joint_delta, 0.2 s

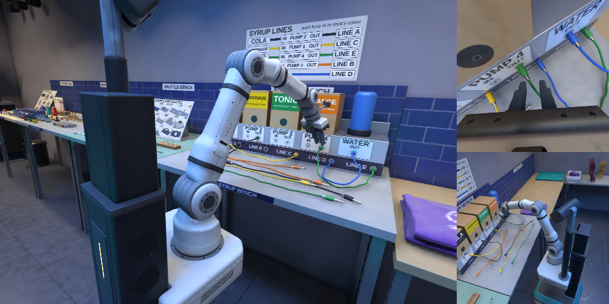R joints 8 20 89 -10 42 19, 694 -111 139, 48 -18 -86, -36 -93 0, 22. Torso joints 331. Base. Camera -331 -458 348, 72 64 -27, 67 -74 4

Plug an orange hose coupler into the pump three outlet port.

R465492511417533673500 B500500500
